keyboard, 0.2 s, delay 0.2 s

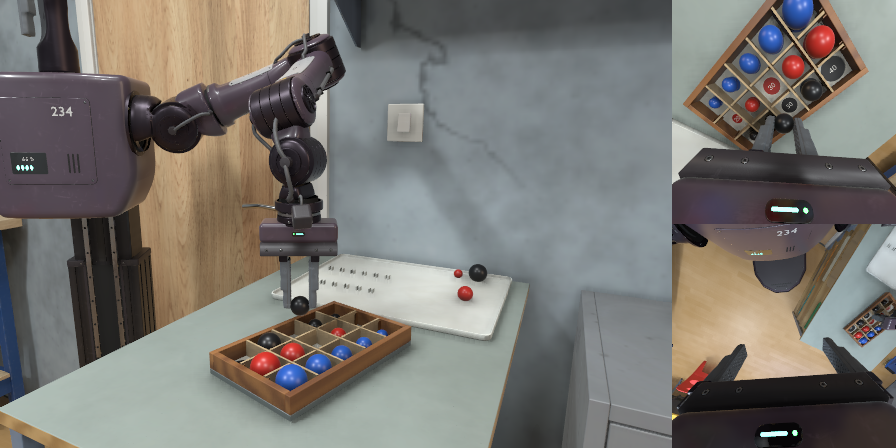R -500 -134 698, 0 100 0, 99 0 10, 110. L -52 257 663, 0 100 0, -100 0 -3, 27. Base. Camera 336, 0 21 98, 100 -1 0

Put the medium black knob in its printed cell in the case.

L> a2 f4 s1 x27
